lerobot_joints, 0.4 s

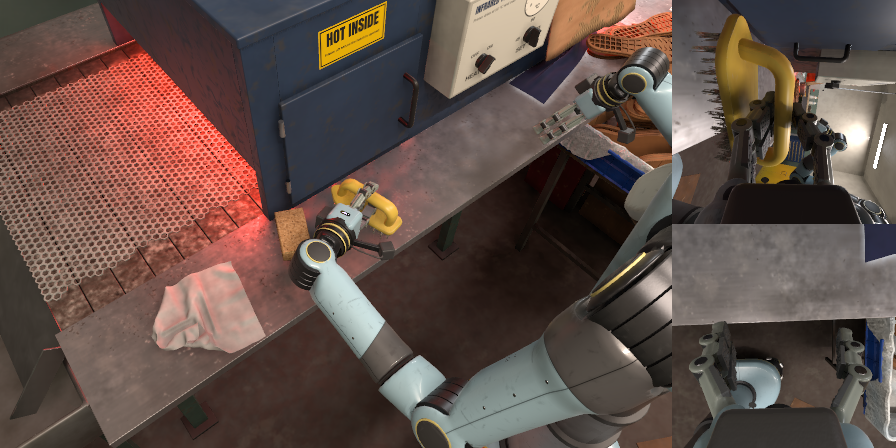R joints 1 21 128 19 -97 13, 433 -302 113, 47 0 -89, 0 -100 0, 104. L joints 12 19 89 91 -70 13, 521 159 133, 39 -89 -23, 6 -22 97, 14. Torso joints 439. Camera 38 615 934, 47 -36 -81, -61 -79 0
{"right_j1.pos": 1.3, "right_j2.pos": 21.0, "right_j3.pos": 128.2, "right_j4.pos": 18.5, "right_j5.pos": -97.3, "right_j6.pos": 13.1, "right_grip.pos": 100, "left_j1.pos": 11.7, "left_j2.pos": 18.9, "left_j3.pos": 89.3, "left_j4.pos": 91.4, "left_j5.pos": -69.6, "left_j6.pos": 12.5, "left_grip.pos": 14, "t1.pos": 439.0}

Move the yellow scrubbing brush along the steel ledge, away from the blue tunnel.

{"right_j1.pos": 1.3, "right_j2.pos": 20.9, "right_j3.pos": 128.2, "right_j4.pos": 18.4, "right_j5.pos": -97.4, "right_j6.pos": 13.1, "right_grip.pos": 100, "left_j1.pos": 5.0, "left_j2.pos": 32.7, "left_j3.pos": 90.7, "left_j4.pos": 105.1, "left_j5.pos": -56.9, "left_j6.pos": 10.4, "left_grip.pos": 9, "t1.pos": 439.1}
